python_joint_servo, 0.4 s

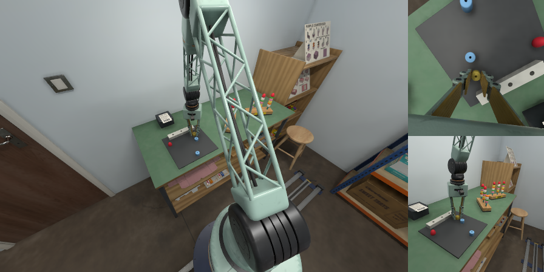R joints 14 47 112 0 22 24, 728 -174 36, 0 0 -100, 62 79 0, 29. Torso joints 155. Camera 48 167 785, 59 -37 -72, -54 -84 0
arm.servo_j([0.243, 0.818, 1.946, -0.005, 0.379, 0.427])
arm.gripper.move(0.029)
torso.move(0.155)

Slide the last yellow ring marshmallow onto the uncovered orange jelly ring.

arm.servo_j([0.243, 0.809, 1.949, -0.005, 0.385, 0.427])
arm.gripper.move(0.022)
